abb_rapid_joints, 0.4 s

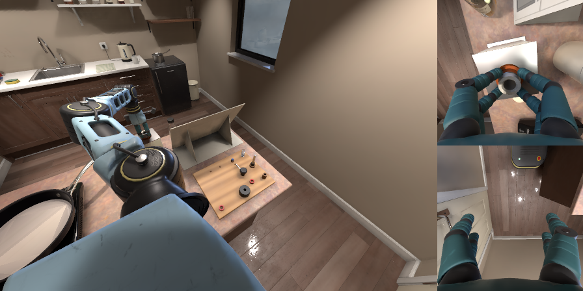R joints -31 147 33 94 -44 77 120, 485 -239 1285, 0 0 -100, 0 100 0, 112, tips 19 -66 131, 19 66 131, -19 66 131, -19 -66 131. L joints 88 115 -105 51 101 -78 21, 79 780 1079, 0 0 -100, -6 -100 0, 23, tips 19 19 131, 19 -20 130, -19 -20 131, -19 18 130. Torso joints 874. Base. Head 58 45. Camera 95 71 1577, 38 60 -71, 85 -53 0
T_ROB_R: MoveAbsJ [-31.0,146.7,32.6,93.6,-43.7,77.0,119.8], vmax, fine, tool0;
T_ROB_R: g_MoveTo 111.7;
T_ROB_R: Set_thumb [18.6,-65.8,131.2];
T_ROB_R: Set_index [18.6,65.7,131.2];
T_ROB_R: Set_middle [-18.6,65.7,131.2];
T_ROB_R: Set_ring [-18.6,-65.7,131.2];
T_ROB_L: MoveAbsJ [88.4,115.0,-104.7,50.7,101.1,-78.0,20.9], vmax, fine, tool0;
T_ROB_L: g_MoveTo 22.8;
T_ROB_L: Set_thumb [18.8,19.2,130.7];
T_ROB_L: Set_index [18.6,-19.9,130.1];
T_ROB_L: Set_middle [-18.6,-19.7,130.6];
T_ROB_L: Set_ring [-18.6,18.4,130.3];
Set_torso [874.4];
Set_base [0.0,0.0,0.0];
Set_head [57.9,44.9];

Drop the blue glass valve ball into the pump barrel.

T_ROB_L: g_MoveTo 43.4;
T_ROB_L: Set_thumb [18.8,30.2,131.7];
T_ROB_L: Set_index [18.6,-30.0,131.2];
T_ROB_L: Set_middle [-18.6,-29.7,130.8];
T_ROB_L: Set_ring [-18.6,30.2,131.4];
Set_head [57.8,44.9];
